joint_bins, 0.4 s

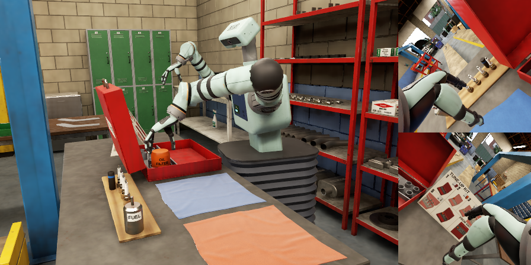R joints 4 86 54 117 -134 129 158, 348 -439 336, 0 0 -100, 100 0 0, 81, tips 13 -10 103, 18 89 104, 3 90 105. L joints 97 94 -89 130 85 -77 101, 468 295 166, 0 -1 -100, -98 -20 0, 69, tips 13 2 105, 17 -79 107, 3 -81 105. Torso joints 230. Base. Camera 518 1314 448, -17 -96 -22, -98 18 -3

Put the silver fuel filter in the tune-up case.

128 128 128 128 128 128 128 255 128 128 128 128 128 128 128 128 128 114 150 130 91 132 155 81 223 128 126 129 128 127 128 128 129 128 128 128 128 128
